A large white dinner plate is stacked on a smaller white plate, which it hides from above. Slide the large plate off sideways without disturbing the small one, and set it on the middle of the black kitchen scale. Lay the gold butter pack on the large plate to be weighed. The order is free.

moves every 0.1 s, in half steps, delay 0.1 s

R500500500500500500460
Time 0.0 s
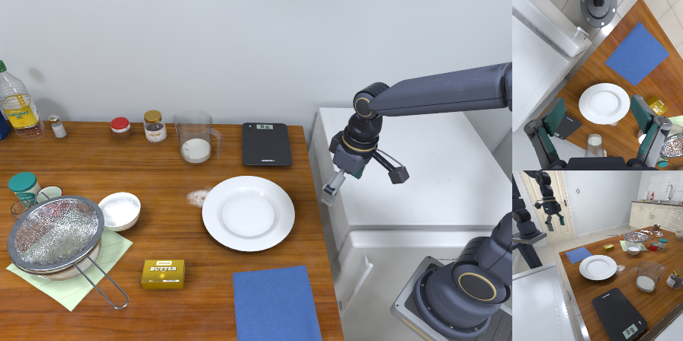C547 R554644372500600500432500427096e597548324

R497506498503498499460
R489514496508496498460
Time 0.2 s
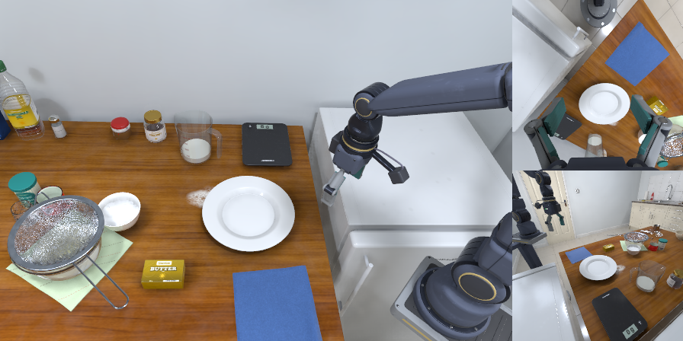C547 R554644372500600500432500427096e597548324

R480526496517492494500
R473538492525488491500
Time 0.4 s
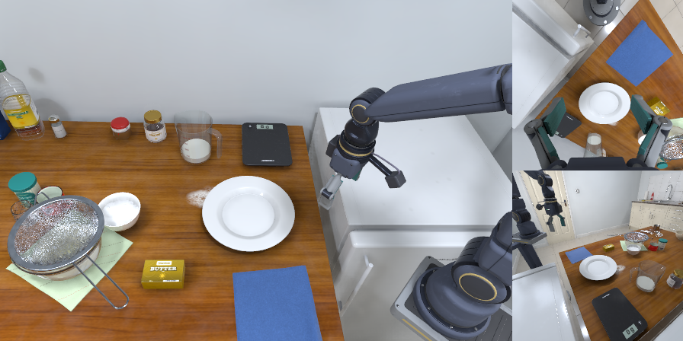C547 R553646371502600505433504426096e596548324

R467546489528486490500
R465548489528484490500
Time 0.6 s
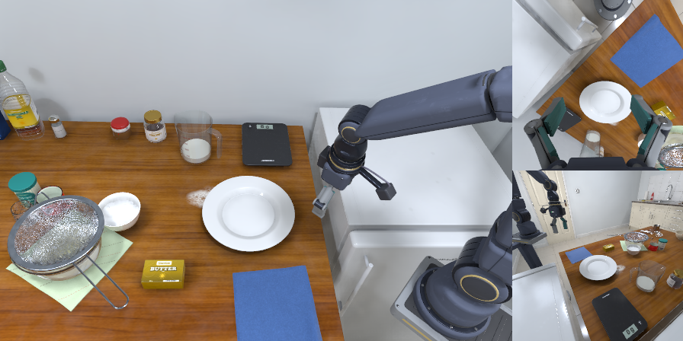C547 R550651370505599515438515423094e594549325

R463548489528484490460
R464548487530484491460
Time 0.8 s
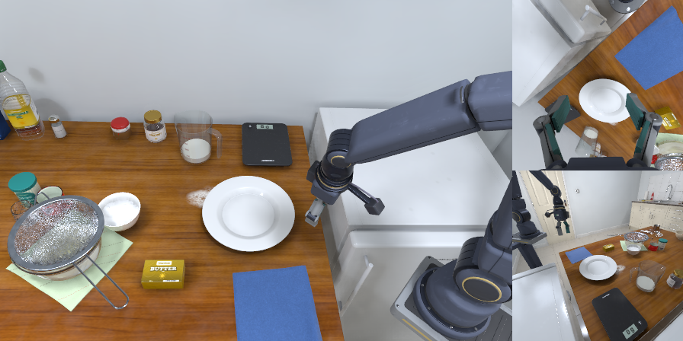C547 R546657369508596526443526422081e589549327

R463548489530484491460
R460546489530484491460
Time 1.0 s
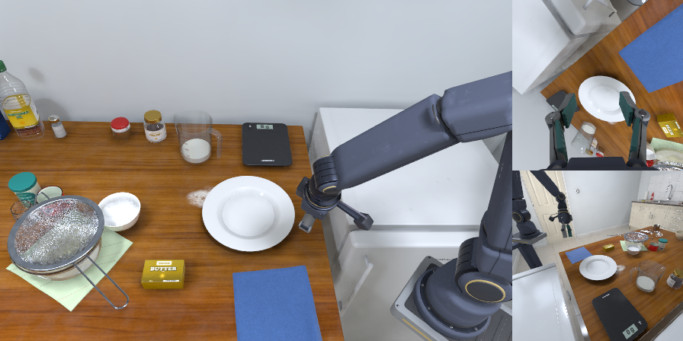C547 R541662368509592537449537422063e582551329

R460546489530484491461
R459548487530486491500
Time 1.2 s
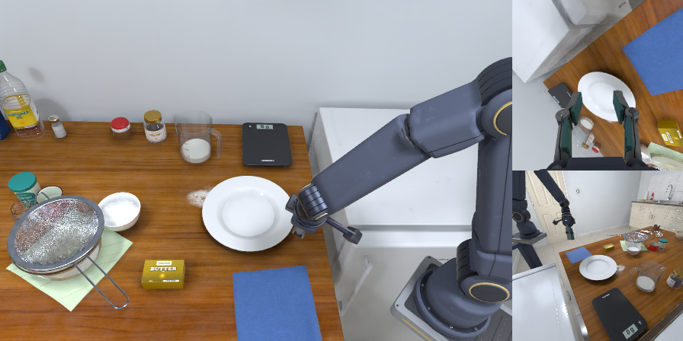C547 R537667367510587548456547424044e573554329

R460550485530486491500
R462548486530484491500
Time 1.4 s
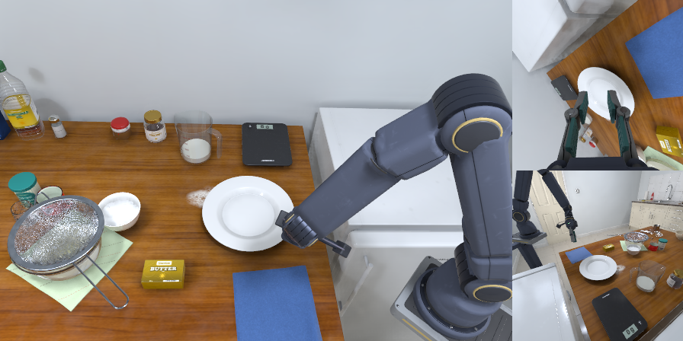C547 R532673365511581558462558428026e562559327

R466548488528484490500
R467548489528484490500
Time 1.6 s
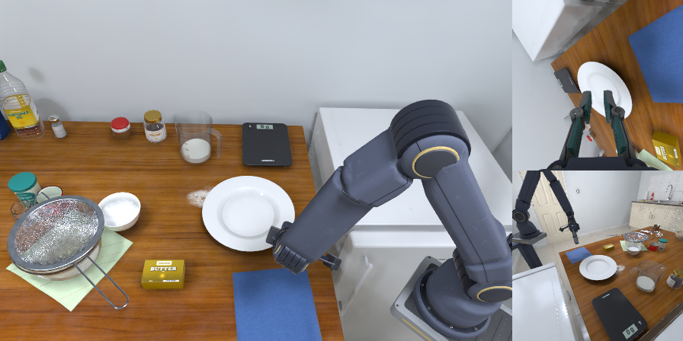C547 R528678364510573568469567432019e552565324

R466548488530484491500
R463546484530484491500
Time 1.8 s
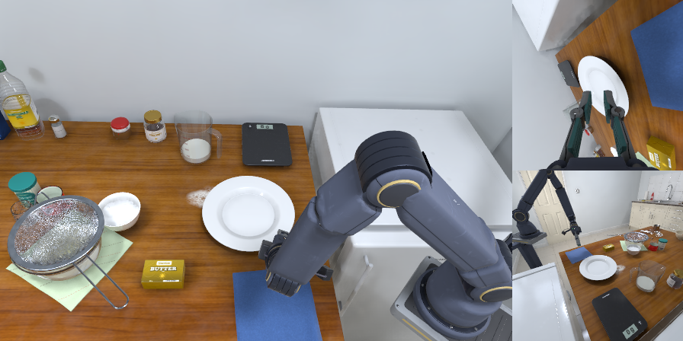C547 R525684362508565576475575439019e543573319

R463546484528484490500
R464550487528484490500
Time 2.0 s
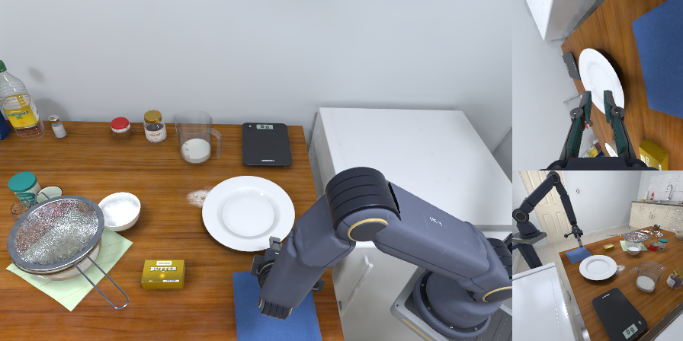C547 R521689361506555583481582447019e536582314

R466550490528484490500
R472550493528484490500e464596473
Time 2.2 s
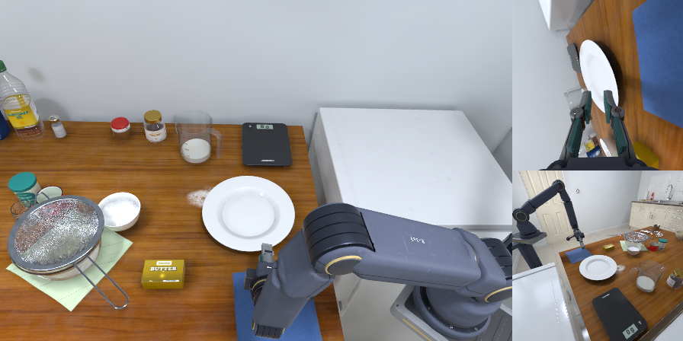C547 R517694359502545589488589455019e530592308

R477552496528484490500e470600488
R487556499528484490500e474604497
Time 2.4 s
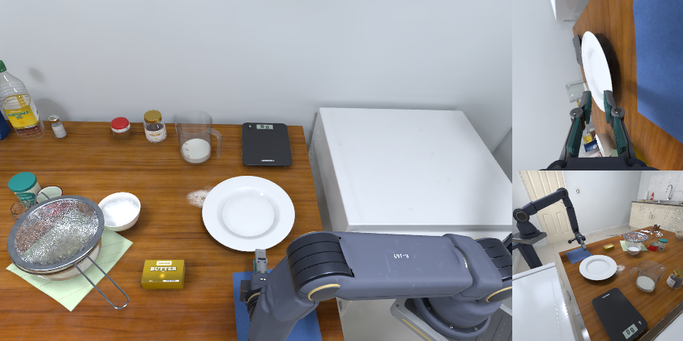C547 R514700359499535594494593465019e526603305

R493548501524486493500e483590497
R497536501517490494500
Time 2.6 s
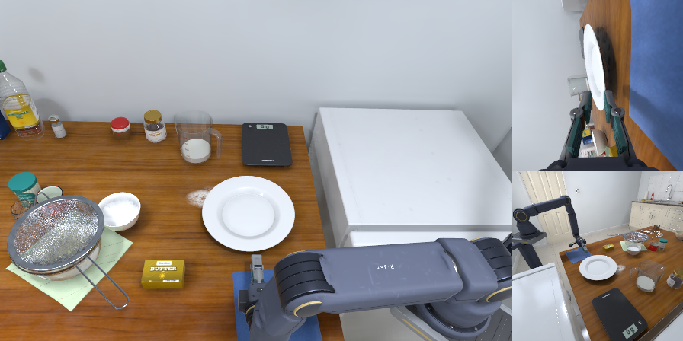C547 R513706359495525597499597475019e523615305

R499522502509494496500
hold
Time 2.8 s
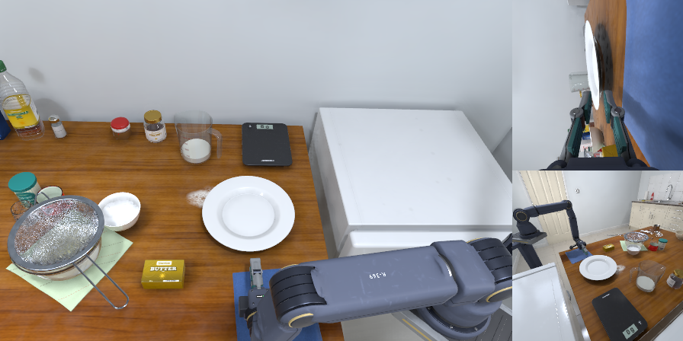C547 R512709359492520598501598481019e522623304

hold
R501500503500500500500
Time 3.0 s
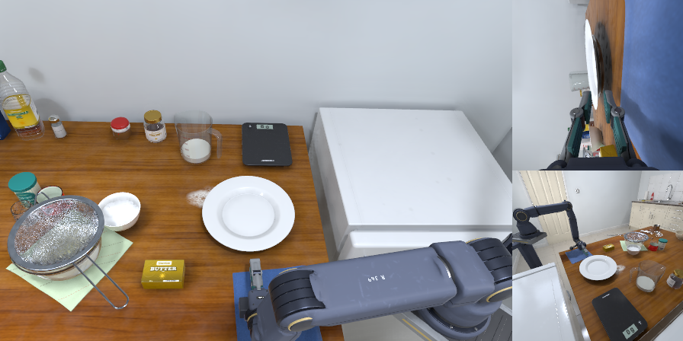C547 R512710359491519598502598481019e522625303

R499502518
R498504536503500499500
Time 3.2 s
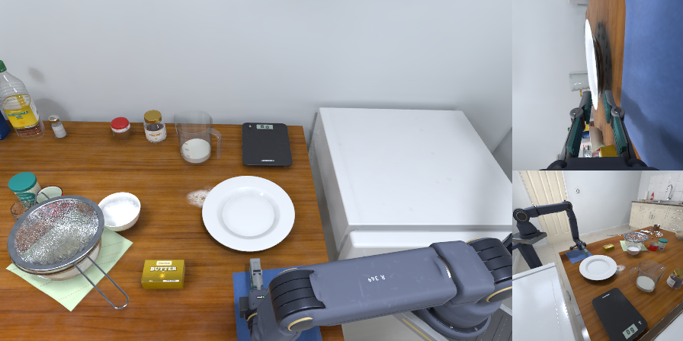C547 R512710360491519598502598481019e522624303

R497506551504500500500
R496508557504500500500
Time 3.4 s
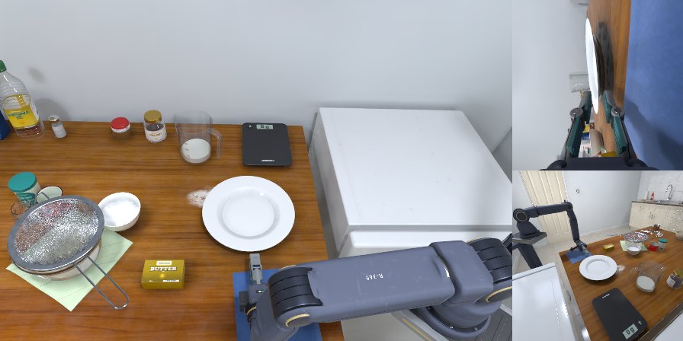C547 R512710365491517598502598483019e522625305

R498508549
R498508536
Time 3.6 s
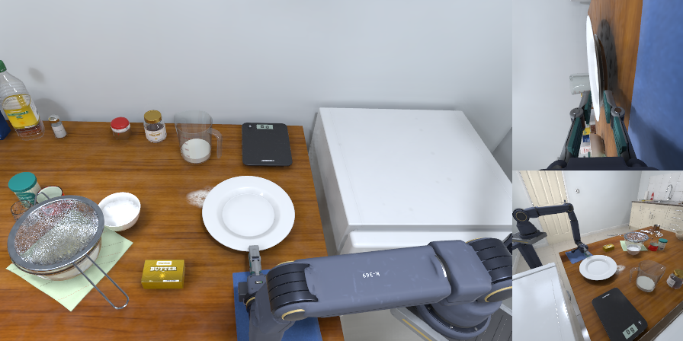C547 R511711371492516598502599484019e521628308

R498506529
R497504526
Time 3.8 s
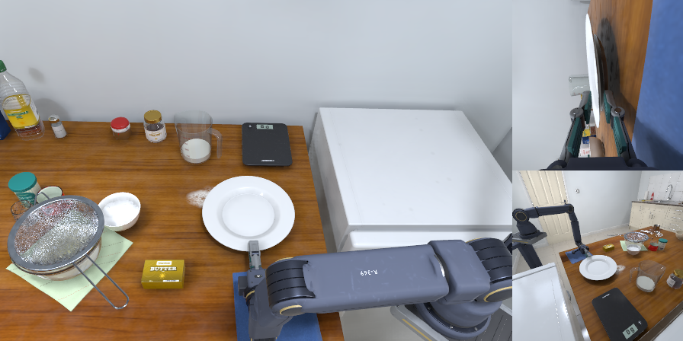C547 R511712375492516598502599484019e521629310

R500502516
hold
